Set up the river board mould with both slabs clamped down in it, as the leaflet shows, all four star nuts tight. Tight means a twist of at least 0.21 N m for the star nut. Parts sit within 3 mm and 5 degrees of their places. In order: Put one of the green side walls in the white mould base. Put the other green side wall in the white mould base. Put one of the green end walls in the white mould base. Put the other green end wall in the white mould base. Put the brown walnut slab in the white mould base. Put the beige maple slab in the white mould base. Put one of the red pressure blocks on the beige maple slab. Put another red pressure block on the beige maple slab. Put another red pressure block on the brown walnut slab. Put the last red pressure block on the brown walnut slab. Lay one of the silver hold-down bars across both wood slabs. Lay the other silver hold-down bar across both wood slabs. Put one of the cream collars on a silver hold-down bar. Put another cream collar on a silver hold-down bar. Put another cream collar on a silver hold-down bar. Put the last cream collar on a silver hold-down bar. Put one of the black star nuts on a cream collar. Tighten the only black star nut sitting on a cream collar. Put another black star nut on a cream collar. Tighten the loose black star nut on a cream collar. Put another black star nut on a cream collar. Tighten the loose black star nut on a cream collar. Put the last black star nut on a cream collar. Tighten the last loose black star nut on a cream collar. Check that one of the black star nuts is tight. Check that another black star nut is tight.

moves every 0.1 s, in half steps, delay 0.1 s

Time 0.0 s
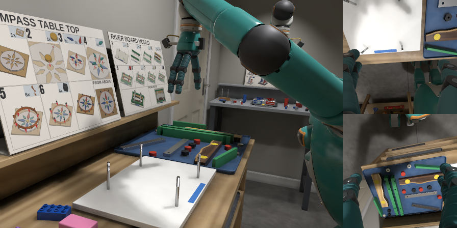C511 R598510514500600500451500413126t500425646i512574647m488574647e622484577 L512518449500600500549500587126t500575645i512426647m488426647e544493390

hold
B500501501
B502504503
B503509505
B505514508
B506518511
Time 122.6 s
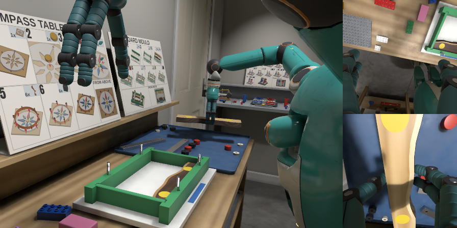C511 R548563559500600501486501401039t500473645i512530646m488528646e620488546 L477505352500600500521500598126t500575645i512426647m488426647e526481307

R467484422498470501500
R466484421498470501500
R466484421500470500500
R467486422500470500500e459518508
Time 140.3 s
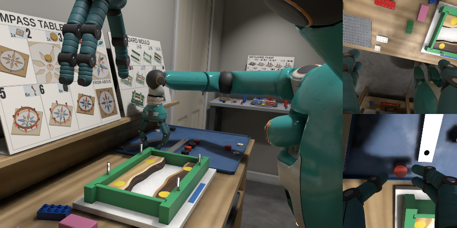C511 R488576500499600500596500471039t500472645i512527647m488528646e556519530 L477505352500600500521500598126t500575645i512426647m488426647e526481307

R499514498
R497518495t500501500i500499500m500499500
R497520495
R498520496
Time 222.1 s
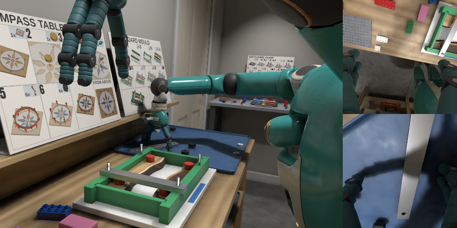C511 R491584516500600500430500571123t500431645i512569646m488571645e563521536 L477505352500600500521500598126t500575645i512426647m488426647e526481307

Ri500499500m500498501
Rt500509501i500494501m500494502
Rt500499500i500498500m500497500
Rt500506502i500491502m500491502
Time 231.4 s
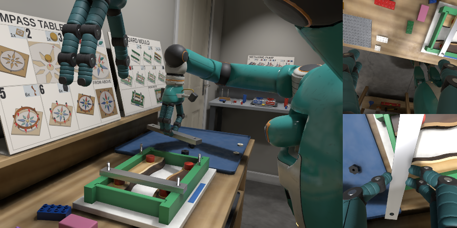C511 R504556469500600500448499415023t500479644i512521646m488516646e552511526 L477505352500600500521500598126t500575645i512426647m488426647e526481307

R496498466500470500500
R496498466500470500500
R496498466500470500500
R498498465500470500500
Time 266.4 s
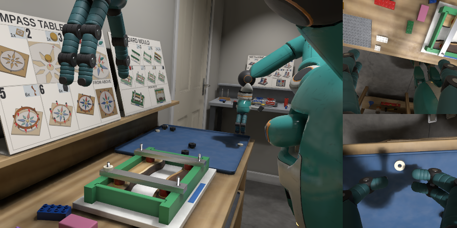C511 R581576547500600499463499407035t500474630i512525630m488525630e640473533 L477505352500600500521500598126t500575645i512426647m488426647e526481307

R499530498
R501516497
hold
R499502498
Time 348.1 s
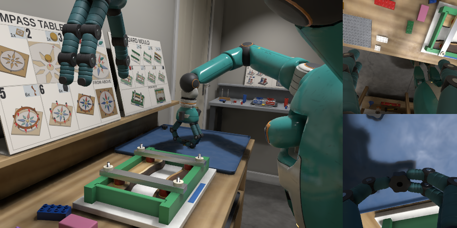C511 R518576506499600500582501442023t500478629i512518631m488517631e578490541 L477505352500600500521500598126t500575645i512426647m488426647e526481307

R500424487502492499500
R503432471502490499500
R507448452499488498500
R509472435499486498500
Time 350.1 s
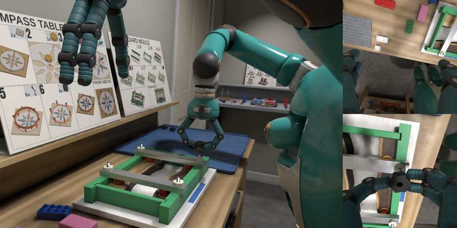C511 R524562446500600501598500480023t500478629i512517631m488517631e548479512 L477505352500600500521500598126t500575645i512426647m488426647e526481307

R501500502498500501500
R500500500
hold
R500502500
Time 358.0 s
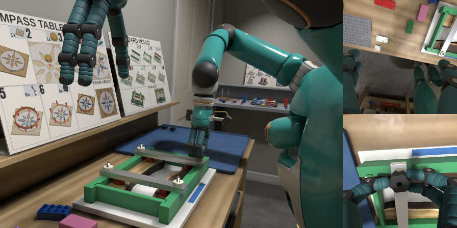C511 R524568446500600500462500408023t500478629i512518630m488517630e547478510 L477505352500600500521500598126t500575645i512426647m488426647e526481307

R498502501500526500500
R498502501500530500500
R498502501500530500500
R498502501500528500500
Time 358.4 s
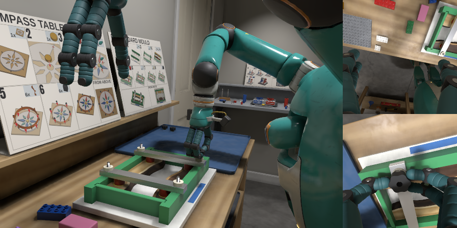C511 R524568446500600500445500416023t500478629i512518630m488517630e547478510 L477505352500600500521500598126t500575645i512426647m488426647e526481307

R498502501500530500500
R498502501500530500500
R497502499500530500500
R497502499500530500500
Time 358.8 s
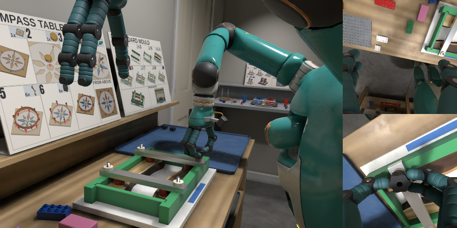C511 R524568446500600500427500431023t500478629i512518630m488517630e548477509 L477505352500600500521500598126t500575645i512426647m488426647e526481307

R498502501500530500500
R498502501500528500500
R498502501500528500500
R500502500500530500500
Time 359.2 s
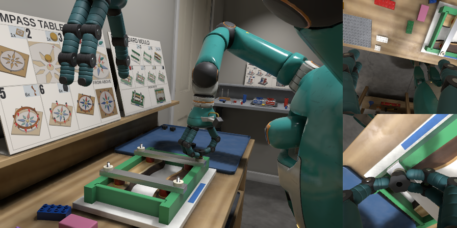C511 R524568446500600500414500450023t500477629i512517630m488517630e548477509 L477505352500600500521500598126t500575645i512426647m488426647e526481307

R500502500500530500500
R498502501499530498500
R498502501499530498500
R498502501500530500500
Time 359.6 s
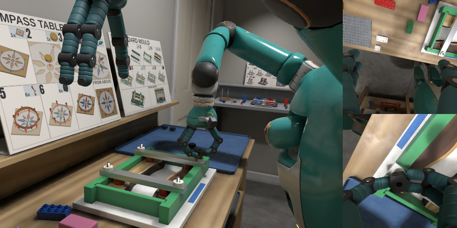C511 R524568446500600500404500471023t500477629i512517630m488517630e548476509 L477505352500600500521500598126t500575645i512426647m488426647e526481307

R499502498502526499500
R499502498500514500500
hold
R498500501500500500500
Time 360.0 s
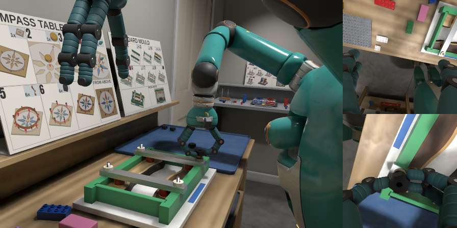C511 R524568446500600500401500486023t500477629i512517630m488517630e548476508 L477505352500600500521500598126t500575645i512426647m488426647e526481307

hold
hold
R500502500500508500500
R500502500500536500500
R498502501500562500500
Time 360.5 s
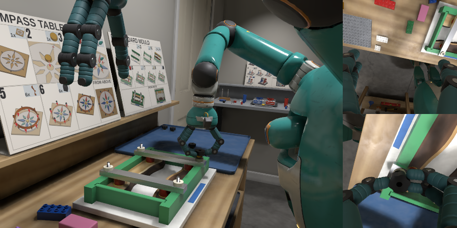C511 R524568446500600500401500488023t500477629i512517630m488517630e548476508 L477505352500600500521500598126t500575645i512426647m488426647e526481307

R498502501500572500500
R500500500500572500500
R500500500500572500500
R498502501500572500500
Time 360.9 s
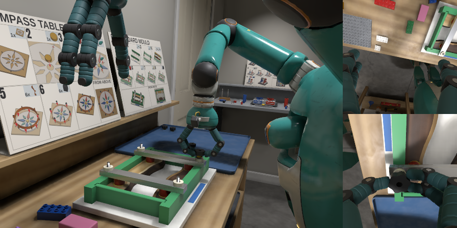C511 R524568446500600500408500539023t500477629i512517630m488517630e548474507 L477505352500600500521500598126t500575645i512426647m488426647e526481307

R500502500500574500500
R500500500500574500500
R498502501500572500500
R500502500500572500500
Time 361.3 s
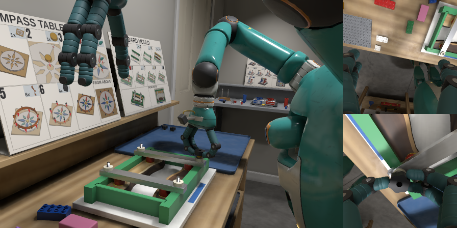C511 R524568446500600500443500582023t500477629i512517630m488517630e549472506 L477505352500600500521500598126t500575645i512426647m488426647e526481307

R500500500500574500500
R498502501500566500500
R497502499502544499500
R500500500500524500500
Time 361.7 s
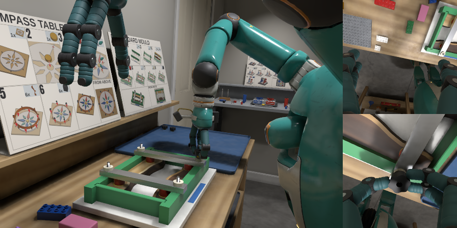C511 R524568446500600500493500600023t500477629i512517630m488517630e549470504 L477505352500600500521500598126t500575645i512426647m488426647e526481307

R500502500500518500500
R499502498500516500500
R500500500500516500500
R498500501500518500500
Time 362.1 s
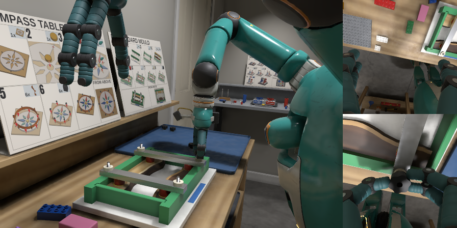C511 R524568446500600500509500600023t500478629i512517630m488517630e549469504 L477505352500600500521500598126t500575645i512426647m488426647e526481307

R498500501500518500500
R498500501500516500500
R498500501500516500500
R498500501500518500500
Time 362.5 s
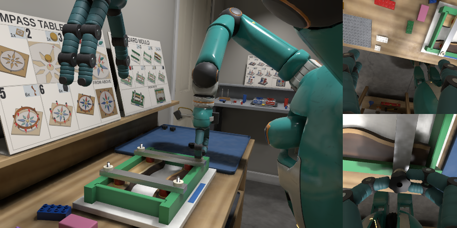C511 R524568446500600500522500598023t500478629i512517630m488517630e550465500 L477505352500600500521500598126t500575645i512426647m488426647e526481307

R498500501500518500500
R498500501500516500500
R498500501500512500500
hold
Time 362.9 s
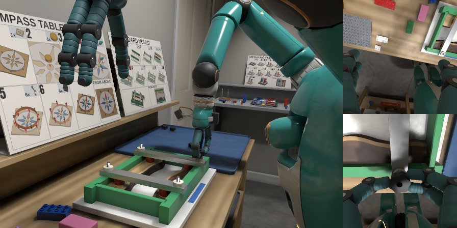C511 R524568446500600500535500594023t500478629i512517630m488517631e553456489 L477505351500600500521500598126t500575645i512426647m488426647e526481307

hold
R500500500t500502499i500498499m500497499
Rt500501500i500499500m500499500
Rt500499500i500501500m500501500
Rt500498500i500503500m500503500
Rt500496500i500504500m500504500
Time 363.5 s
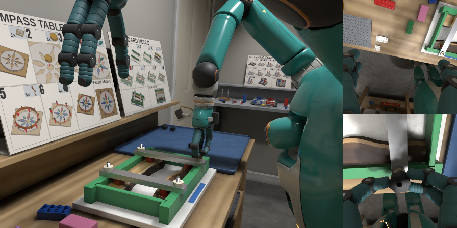C511 R524568446500600500537500593024t500477629i512518631m488518631e554454488 L477505352500600500521500598126t500575645i512426647m488426647e526481307

hold
Rt500498500i500503500m500503500
Rt500501500i500503500
Ri500502500m500502500
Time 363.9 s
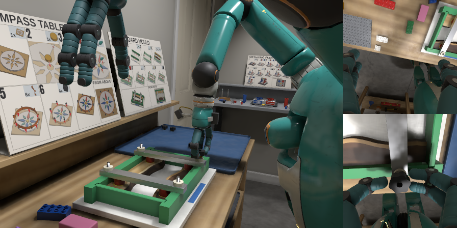C511 R524568446500600500537500593032t500473629i512522631m488522631e554454488 L477505352500600500521500598126t500575645i512426647m488426647e526481307

hold
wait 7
R500500500500494500500
R500500500500472500500
R500500500500450500500
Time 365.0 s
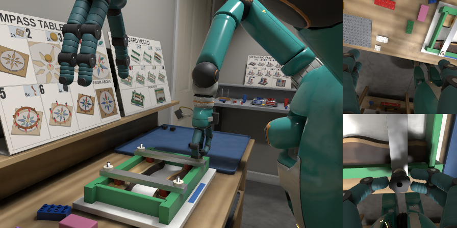C511 R524568446500600500535500594032t500475629i512523631m488524631e553455488 L477505352500600500521500598126t500575645i512426647m488426647e526481307

R500500500500440500500
R500500500500440500500
R500500500500440500500
R500500500500440500500
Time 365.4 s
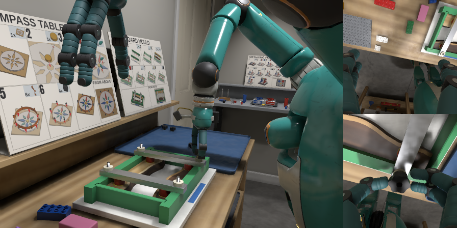C511 R524568446500600500494500600032t500475629i512523631m488524631e552458493 L477505352500600500521500598126t500575645i512426647m488426647e526481307

R500502500500440500500
R500502500500440500500
R500500500500440500500
R500500500500440500500
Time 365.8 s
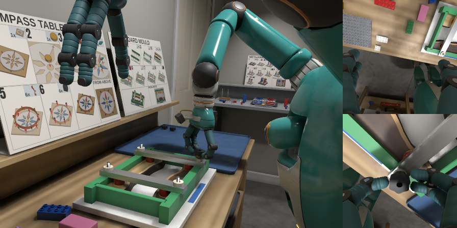C511 R524568446500600500450500586032t500475629i512523631m488524631e551462498 L477505352500600500521500598126t500575645i512426647m488426647e526481307

R500500500500440500500
R502500499499440498500
R500500500500440500500
R500500500500440500500
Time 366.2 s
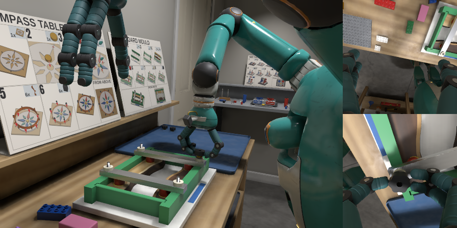C511 R524568446500600500416500555032t500475629i512523631m488524631e550466502 L477505352500600500521500598126t500575645i512426647m488426647e526481307

R500500500500440500500
R500500500500440500500
R500500500500440500500
R500500500500440500500
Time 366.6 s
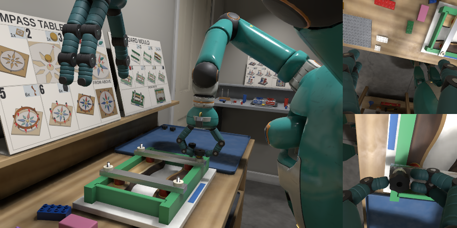C511 R524568446500600500401500512032t500475629i512523631m488524631e549470505 L477505352500600500521500598126t500575645i512426647m488426647e526481307

R500500500500440500500
R500500500499440498500
R500500500500440500500
R500502500500440500500
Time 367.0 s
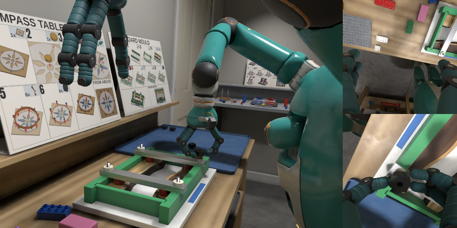C511 R524568446500600500406500466032t500475629i512523631m488524631e548474507 L477505352500600500521500598126t500575645i512426647m488426647e526481307

R500500500500440500500
R500500500500440500500
R500500500500438500500
R500500500500438500500
